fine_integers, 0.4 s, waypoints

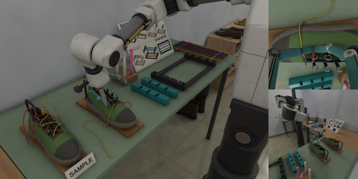R 497 -3 907, 13 -34 -93, 75 -58 31, 73, tips 0 -6 200, 6 4 200, -99 57 192. Camera -10 487 1419, 51 -67 -54, -80 -61 1
49745,-268,90704,25040,11843,-477,7267,0,-644,19962,632,397,19979,-9894,5724,19215

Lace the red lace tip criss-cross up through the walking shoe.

49714,412,90125,23384,12063,-1547,5759,0,-188,19812,105,-410,19655,-9884,5726,19222
